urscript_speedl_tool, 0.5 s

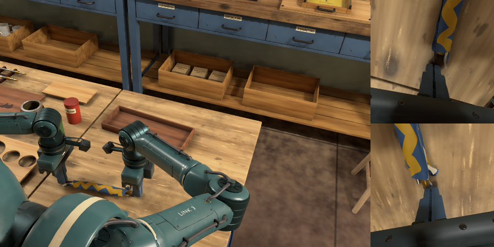R -103 802 673, 0 100 0, 21 0 98, 2. L -326 803 714, 0 100 0, -21 0 -98, 2. Base. Camera 816, 2 63 77, 100 -4 0

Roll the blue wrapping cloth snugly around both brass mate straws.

speedl(in_tool([-0.002, -0.014, -0.002, 0.00, 0.00, 0.00]), a=5) # right
rq_move(255) # right
speedl(in_tool([0.001, 0.011, -0.001, 0.00, 0.00, 0.00]), a=5) # left
rq_move(255) # left
set_base([0.000, 0.000, 0.000])
